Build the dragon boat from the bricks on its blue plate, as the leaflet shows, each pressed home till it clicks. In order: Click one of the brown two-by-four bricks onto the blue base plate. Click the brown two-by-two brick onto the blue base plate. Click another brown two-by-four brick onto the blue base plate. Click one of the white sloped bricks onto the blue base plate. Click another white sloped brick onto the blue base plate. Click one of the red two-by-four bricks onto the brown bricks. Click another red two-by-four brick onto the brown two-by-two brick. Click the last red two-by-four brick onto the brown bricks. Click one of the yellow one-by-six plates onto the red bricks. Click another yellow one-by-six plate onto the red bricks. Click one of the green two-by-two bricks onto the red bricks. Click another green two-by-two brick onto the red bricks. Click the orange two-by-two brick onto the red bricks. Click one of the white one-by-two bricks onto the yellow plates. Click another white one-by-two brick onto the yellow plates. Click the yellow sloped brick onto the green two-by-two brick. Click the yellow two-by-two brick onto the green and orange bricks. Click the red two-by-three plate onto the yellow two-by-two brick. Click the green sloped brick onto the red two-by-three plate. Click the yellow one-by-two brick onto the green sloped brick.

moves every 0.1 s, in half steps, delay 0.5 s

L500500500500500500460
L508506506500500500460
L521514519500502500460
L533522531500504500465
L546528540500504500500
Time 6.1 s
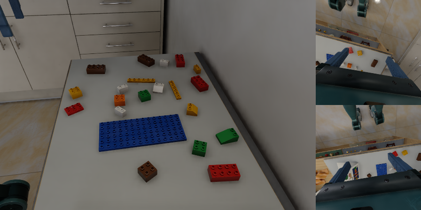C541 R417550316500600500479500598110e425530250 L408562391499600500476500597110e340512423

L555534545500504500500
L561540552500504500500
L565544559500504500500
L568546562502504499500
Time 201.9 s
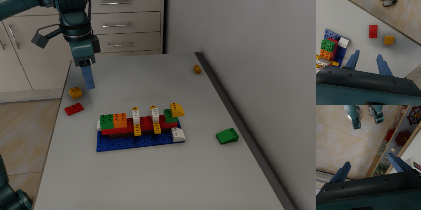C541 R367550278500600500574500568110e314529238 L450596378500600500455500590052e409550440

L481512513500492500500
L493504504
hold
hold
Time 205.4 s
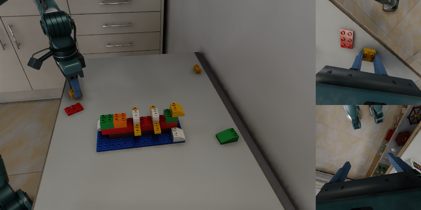C541 R367550278500600500574500568110e314529238 L437614388499600500441500581031e394544448

L537466452501518502500
L546480441500518500500
L553486437500518500500
L557486435500520500500
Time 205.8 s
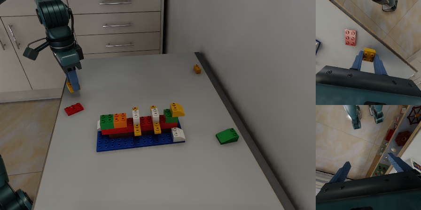C541 R367550278500600500574500568110e314529238 L437605387500600500444500583031e394544448

L556484433500520500500
L552482433499520498500
L550480433499520498500
L549482436499518498500
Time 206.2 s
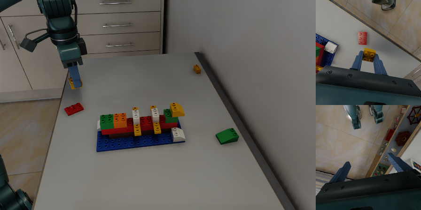C541 R368550278500600500574500568110e314529238 L445598377499600500455500589031e410550440

L549486438500516500500
L549488444500516500500e543524425
L543492450499512498500
L535496459501508497500e523498453
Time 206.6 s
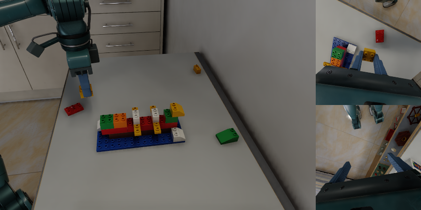C541 R367550278500600500574500568110e314529238 L456594363499600500469500595031e426561425

L524512476
L513524489
L503526497
L500516500
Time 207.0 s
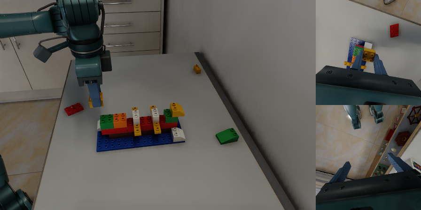C541 R368550278500600500574500568110e314529238 L467591351498600500480500598031e435567410

L498508501
L500506500
hold
hold
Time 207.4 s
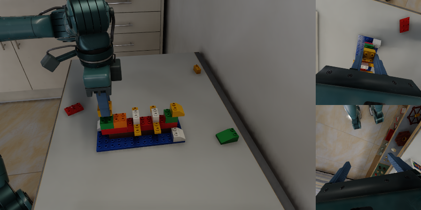C541 R367550278500600500574500568110e314530238 L471594346499600501483499598031e437568406

hold
L497502499
L495504497
L497506499
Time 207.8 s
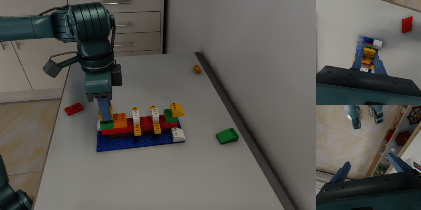C541 R367550278500600500574500568110e314530238 L471596346499600501482499598031e437568407

L500506500
L501508502
L500510500
hold
hold
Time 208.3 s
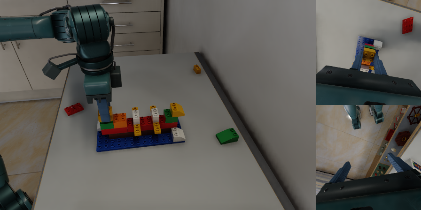C541 R367550278500600500574500568110e314530238 L470597345499600501482499598031e437568407

hold
L500510500
L500514500
L499518498
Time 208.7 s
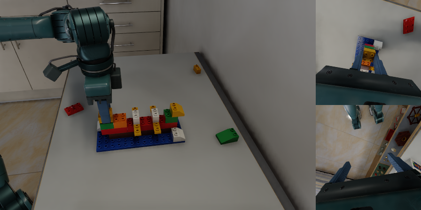C541 R367550278500600500574500568110e314530238 L470598346499600500482499598031e436568407

L499520498
hold
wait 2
L499508498
L499502498
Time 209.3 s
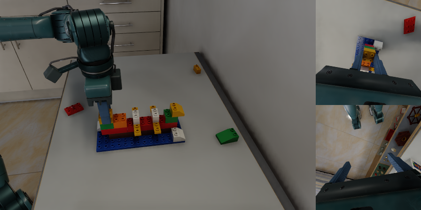C541 R367550278500600500574500568110e314530238 L470599346500600500482500598031e436568408

L497498499
L497494499
L500492500
hold
L500498500
hold
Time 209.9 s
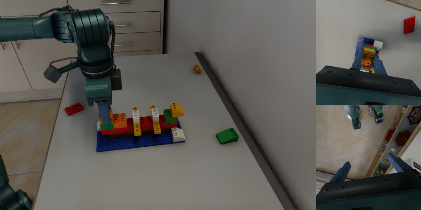C541 R368550278500600500574500568110e314530238 L470599346499600501482499598031e436568407

hold
L500502500
L502504499499500498524
L502504499
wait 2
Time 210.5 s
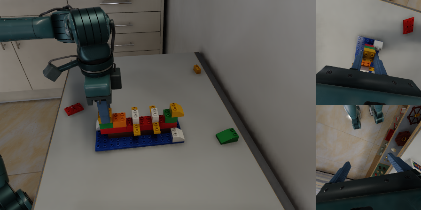C541 R368550278500600500574500568110e314530238 L470598345499600501482499598031e436568407

hold
hold
hold
L500490500
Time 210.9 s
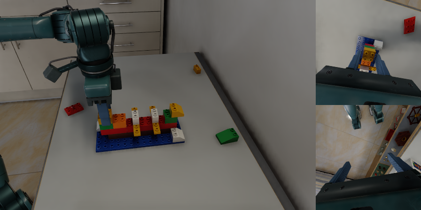C541 R367550278500600500574500568110e314530238 L470598345500600500482500598050e436568407

L500476500
L500464500
L500460500
L502474499e503488495
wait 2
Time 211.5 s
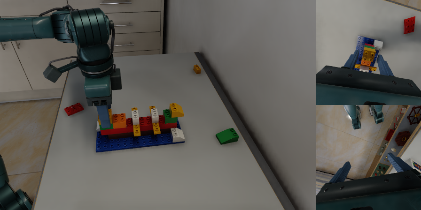C541 R368550278500600500574500568110e314530238 L470597345500600500482500598055e437568407

hold
L485500513500492500500
L471502526500484500500
L459504541500480500500
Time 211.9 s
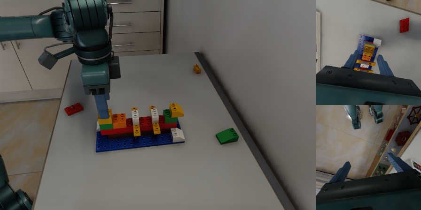C541 R367550278500600500574500568110e314529238 L471591345500600500482500598055e437566405

L450510546501478502500
L441518553501474502500
L438526554498474501500
L438534554498474501500
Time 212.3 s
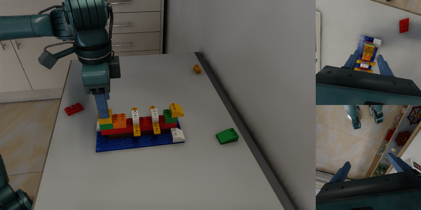C541 R368550278500600500574500568110e314529238 L469591347500600500479500598055e436566409

L438542554501474502500
L444544548501474502500
L452542541501476502500
L461536534500478500500
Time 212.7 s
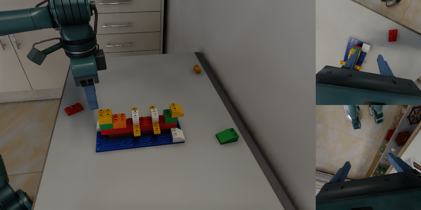C541 R367550278500600500574500568110e314529238 L458594357500600500463500593055e427562424

L471528526500482500500
L483516514
hold
L500500500
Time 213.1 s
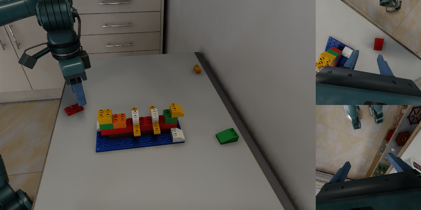C541 R367550278500600500574500568110e314529238 L446602368499600500446500584055e415554437

hold
L500500500500498500500
L502510499
L504522499500500500500
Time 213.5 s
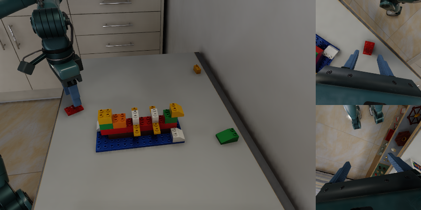C541 R367550278500600500574500568110e314529238 L440607372500600500438500578055e410551440

L504530499
L503534497e506508498
L501532497
L501526497
L500514500
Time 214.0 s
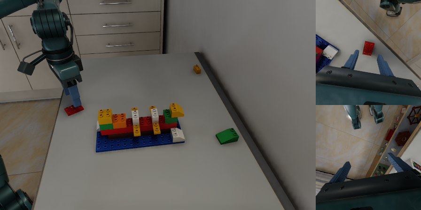C541 R367550278500600500574500568110e314529238 L441609372500600500437500578055e410551440

hold
hold
L500500500500500500467
hold
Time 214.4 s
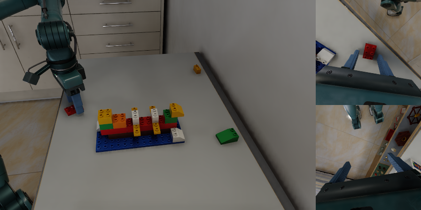C541 R368550278500600500574500568110e314529238 L441615371499600500437500578055e411552439

hold
hold
hold
hold
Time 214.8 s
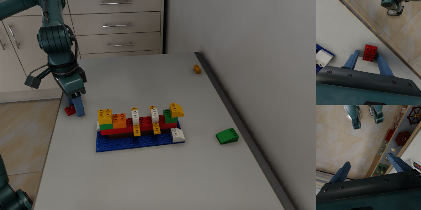C541 R367550278500600500574500568110e314529238 L441616371499600500437500578050e411552439

hold
hold
L501484502
L501464502500502500500
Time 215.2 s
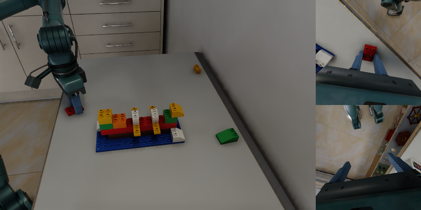C541 R367550278500600500574500568110e314529238 L441616371499600500437500578031e411552439

L503444501500508500500
L504434499500514500500
L507424496500520500500
L515426487500524500500
L536442469500528500500
L555464450501528502500
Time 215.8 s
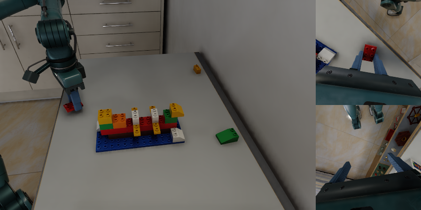C541 R367550278500600500574500568110e314529238 L441610372499600500439500579031e411552440

L566476437501528502500
L567480434500528500500
L564482437499526498500
L561484440501524497500e551524418
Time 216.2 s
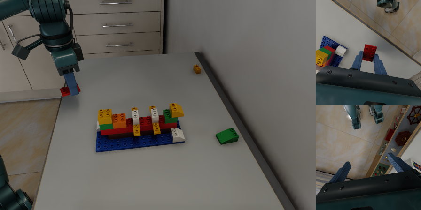C541 R367550278500600500574500568110e314529238 L445595369500600500453500588031e415554436

L555488449501520497500
L549494457499516498500
L534512470
L519524481
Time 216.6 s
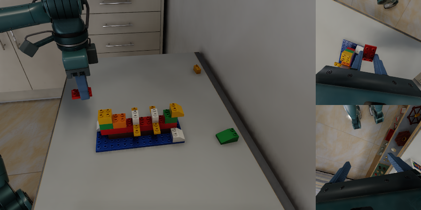C541 R367550278500600500574500568110e314529238 L459590356498600500472500596031e431564419

L508522491
L502514499
L500508500
L500504500e499494504
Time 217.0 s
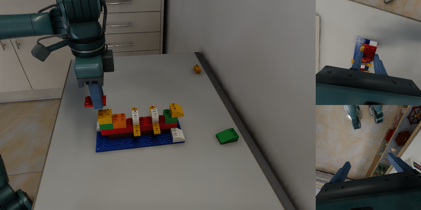C541 R368550278500600500574500568110e314529238 L468590346498600500483500598031e437566406

hold
hold
hold
hold
